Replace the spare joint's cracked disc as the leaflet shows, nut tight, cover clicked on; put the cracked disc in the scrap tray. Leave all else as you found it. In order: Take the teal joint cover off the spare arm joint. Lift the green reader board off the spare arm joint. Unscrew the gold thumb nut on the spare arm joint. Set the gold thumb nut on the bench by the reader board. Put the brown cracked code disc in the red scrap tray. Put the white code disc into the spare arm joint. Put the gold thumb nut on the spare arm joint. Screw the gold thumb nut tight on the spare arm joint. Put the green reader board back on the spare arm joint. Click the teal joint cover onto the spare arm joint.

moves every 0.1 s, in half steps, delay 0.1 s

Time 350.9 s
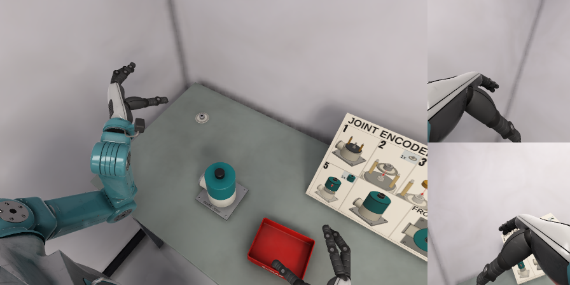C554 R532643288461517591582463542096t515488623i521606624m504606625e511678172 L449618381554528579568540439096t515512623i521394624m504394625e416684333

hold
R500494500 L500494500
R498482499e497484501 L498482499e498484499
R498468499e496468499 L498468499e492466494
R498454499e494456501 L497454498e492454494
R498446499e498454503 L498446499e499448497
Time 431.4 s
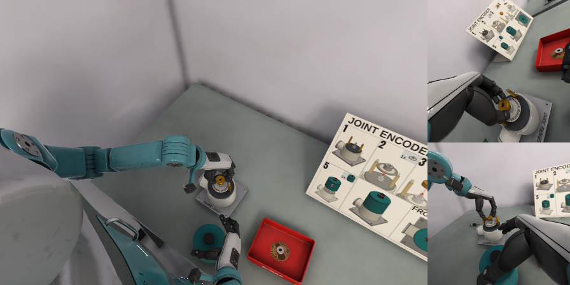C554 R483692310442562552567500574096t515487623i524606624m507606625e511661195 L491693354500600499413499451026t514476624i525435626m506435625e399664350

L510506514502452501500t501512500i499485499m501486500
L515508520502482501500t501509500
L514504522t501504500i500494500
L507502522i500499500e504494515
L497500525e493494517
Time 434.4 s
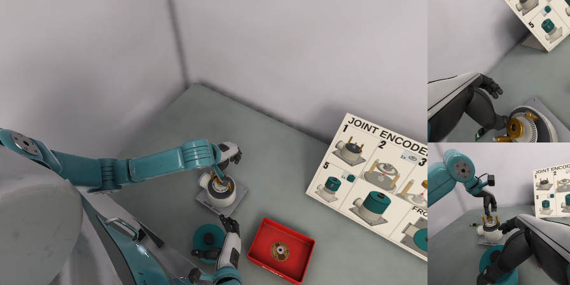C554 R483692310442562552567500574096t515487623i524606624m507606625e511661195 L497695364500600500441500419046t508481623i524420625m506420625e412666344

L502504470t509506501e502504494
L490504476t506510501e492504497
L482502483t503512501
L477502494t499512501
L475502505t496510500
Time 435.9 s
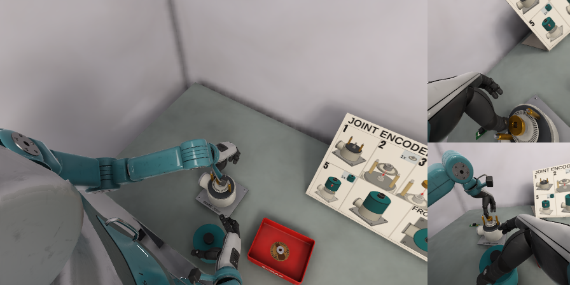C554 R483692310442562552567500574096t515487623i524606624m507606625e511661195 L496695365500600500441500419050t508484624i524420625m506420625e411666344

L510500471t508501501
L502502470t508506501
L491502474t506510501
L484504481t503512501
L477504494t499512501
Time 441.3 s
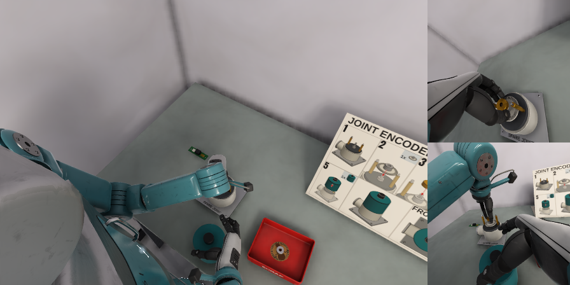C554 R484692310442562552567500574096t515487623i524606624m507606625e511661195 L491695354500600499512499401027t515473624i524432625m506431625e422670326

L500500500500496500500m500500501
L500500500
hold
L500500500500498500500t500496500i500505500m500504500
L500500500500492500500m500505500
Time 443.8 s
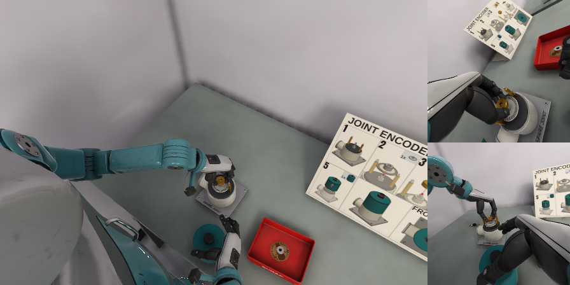C554 R483692310442562552567500574096t515487623i524606624m507606625e511661195 L491696354500600500406500466018t516470624i523438625m506437625e397663352

L501498503498546499500
Lt499477491
hold
hold
hold
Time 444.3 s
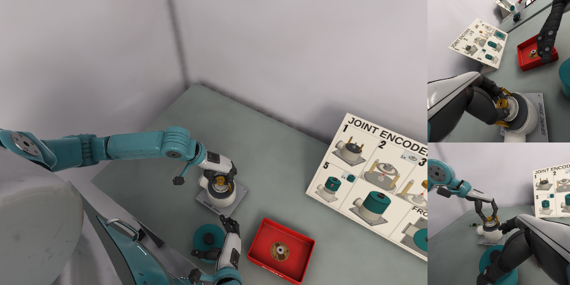C554 R483692310442562552567500574096t515487623i524606624m507606625e511661195 L490696354500600500400500493018t516470624i523437625m506437625e395657360

L502500501500502500500t499486496i499507498m500506498
L502500501500496500500t500498500i500501500m500501500
L502500501500456500500t500501500i500499500m500499500
L502500501500412500500t500501500i500498500m500498500
L502500501500390500500t500501500i500498500m500498500
L502500501502386501500t500501500i500498500m500497500
L501500498502386501500t501501500i500497500
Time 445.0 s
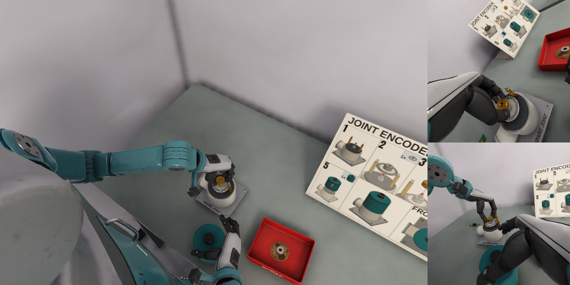C554 R483692310442562552567500574096t515487623i524606624m507606625e511661195 L491696354500600499417500444024t515474624i524435626m506435625e399665348

L501500498502386501500t501500499e587520412
L501500498502386501500t501500499
L501500498502394501500
L501500496502432501500
Li500499500m500499500
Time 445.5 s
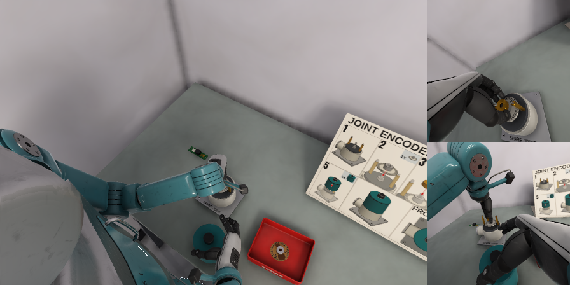C554 R484692310442562552567500574096t515487623i524606624m507606625e511661195 L491695355501600499505499400028t516475624i524432626m506432625e422670325

Lt499500501
hold
hold
L500500500499492502500t500497500i500506500m501505500e509496508
L500500500499486502500t500495500e513494509
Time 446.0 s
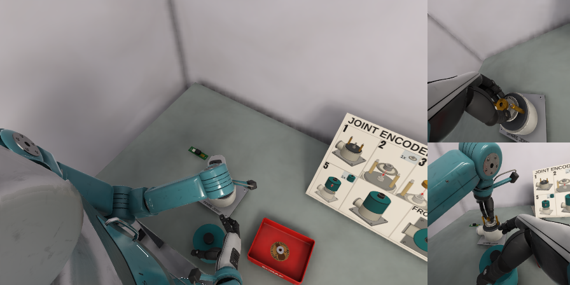C554 R484692310442562552567500574096t515487623i524606624m507606625e511661195 L491696354500600500516500401029t515475624i524431626m506431625e425669323

L500500500500486500500t500495500i500506500m500505500
L500500500500492500500t499500500i500501500m500501500
L500500500500504500500t501491498i499505498m500505498
L500500500500522500500t502481494i498509497m500509496
L500500500500558500500t503474491i498513496m499513495e448510537
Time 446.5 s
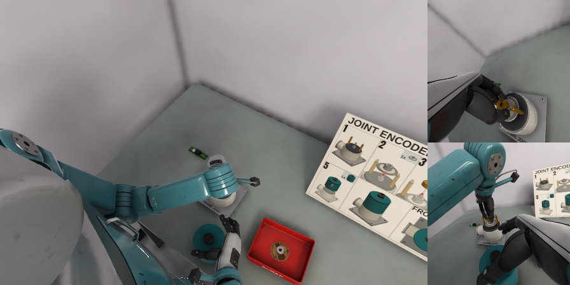C554 R484692310442562552567500574096t515487623i524606624m507606625e511661195 L491695354500600500523500403022t515473624i524437626m506435626e427669324

L502500501500594500500t502476491m499512495
L500500500500610500500t501478492
L500498500498606499500t501475491m500512495
L499498502498568499500t501476491
Lt500477492m500511495
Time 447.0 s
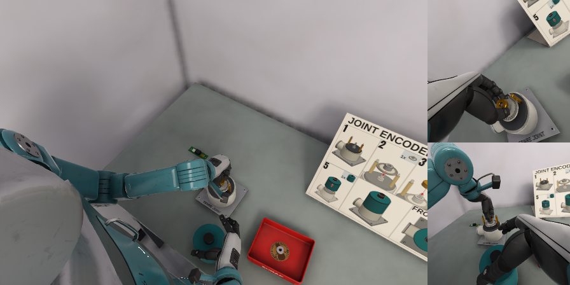C554 R483692310442562552567500574096t515487623i524606624m507606625e511661195 L491696354499600500448500415018t517471624i524438625m506437625e408669338

L500498500501504498500t500478492i498511496
Lt499481494i498509497m499509496
Lt498486496i499507498m499507498
hold
L502500501499512502500t498486496
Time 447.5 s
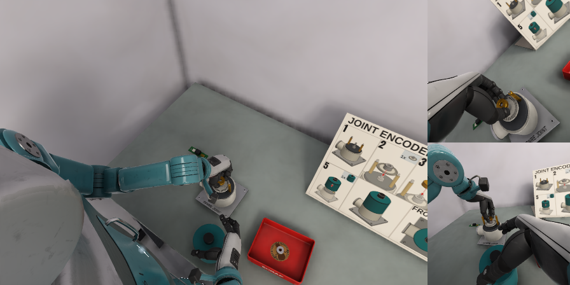C554 R484692310442562552567500574096t515487623i524606624m507606625e511661195 L491696354500600500438500421019t517471624i524438625m506437625e405669340

L501500503499540502500t499487496i499506498m500507497
L499500502500564500500t499486496
L499500502498574499500t500484495i499506498m500508497
L499500502498576499500t500481494i498508497m500509496
L501498503500576500500t500479493i498509497m500510496
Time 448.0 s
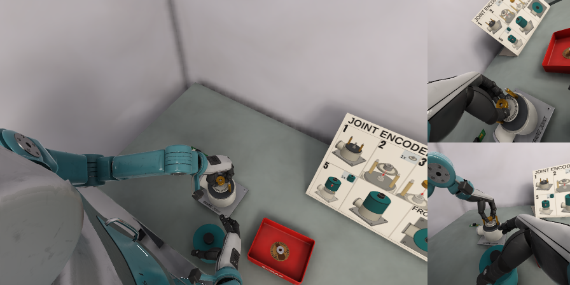C554 R483692310442562552567500574096t515487623i524606624m507606625e511661195 L491696354500600500413500451019t516471624i524439625m506437625e399664350

L501498503500564500500
L501498503498536499500t500478493i499510497
hold
L501498503
Lt498479493i498509497
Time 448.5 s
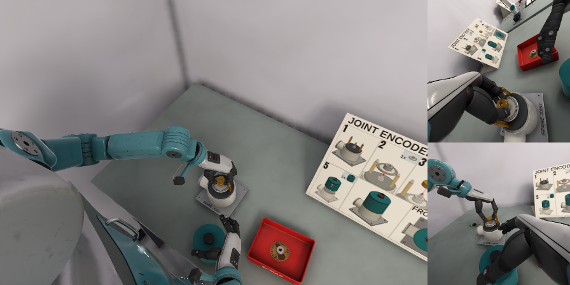C554 R484692310442562552567500574096t515487623i524606624m507606625e511661195 L491696354500600500400500493018t517471624i524439625m506437625e395657360

Lt498482494i498508497m500508496
L502498501501502498500t499492498i499504499m500504499
Lt500501500i501500500m499500500
L502500501500470500500i500499500m500499500
L502500501501424503500t500501500i500498500m500498500
L500500500501396503500t500501500i500497500m500497500
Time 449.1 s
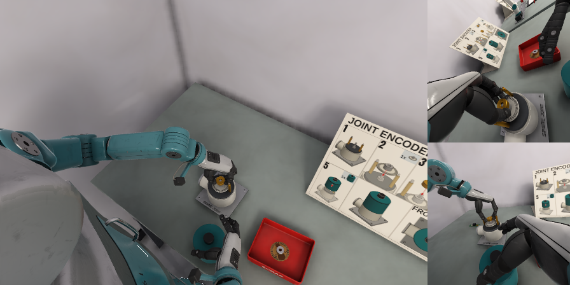C554 R483692310442562552567500574096t515487623i524606624m507606625e511661195 L491696354500600500401500485022t517474625i525438626m506436625e395658359

L500500500500386500500t500503500i500496500m500496500
L500500500501384498500
L498500499502384501500
L499502497501386503500t500499500i500498500m500499500
L501500496502388501500t499499500e598496429
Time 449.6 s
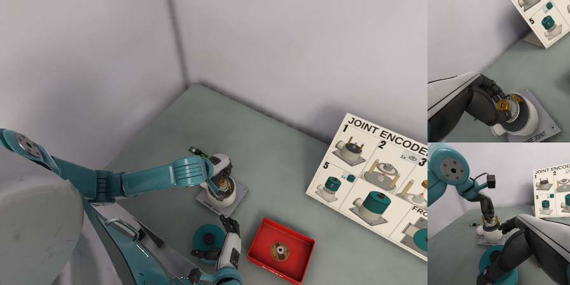C554 R484692310442562552567500574096t515487623i524606624m507606625e511661195 L491695355501600499460499408029t517477625i524433626m506432625e411670334

L501500496503420502500
L499500497503464502500
hold
hold
hold
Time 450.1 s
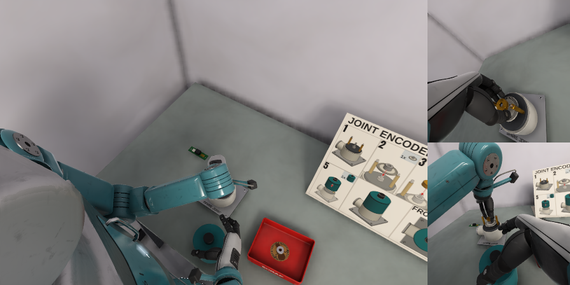C554 R483692310442562552567500574096t515487623i524606624m507606625e511661195 L491696354500600500516500401030t516476625i524431626m506431625e425669324

L501500498499494502500t499496500i499504500m500503500
L500500500500486500500t499494500i499506500m500505500e512494504
L502500501500486500500i500506500m500505500
L499500502500492500500t500499500i500501500m500501500
L500500500500504500500t501490497i499504498m500504498
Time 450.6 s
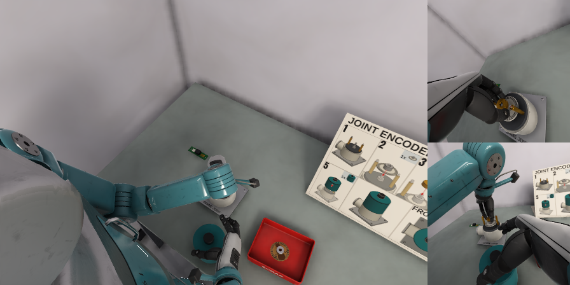C554 R484691310442562552567500574096t515487623i524606624m507606625e511661195 L491696354500600500523500403022t515472625i524436626m506435626e427668324

L500500500500522500500t502480493i498508497m500508496
L500500500500558500500t503474491i498512496m500512495
L501500503500594500500e420508559
L499500502498610499500i499512496m499512495
L499498502498606499500t501475491
